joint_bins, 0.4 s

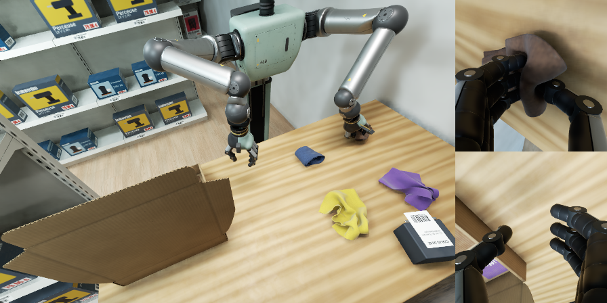R joints 126 52 -128 108 -76 18 81, 502 -332 185, 0 0 -100, 50 87 0, 45, tips 0 -32 145, 23 31 147, 0 31 147, -23 30 147. L joints 107 13 -141 101 -74 6 -95, 486 280 39, -4 54 -84, 7 -84 -54, 12, tips 0 13 143, 23 -14 146, 0 -17 146, -23 -14 146. Torso joints 735. Base. Camera 983 -494 805, -65 15 -74, 35 93 -12

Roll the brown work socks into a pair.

128 128 128 128 128 128 128 91 128 128 128 128 128 128 128 128 128 128 128 128 139 166 143 145 145 124 113 1 128 128 128 128 128 128 128 128 128 128 128 128 128 128 128 128
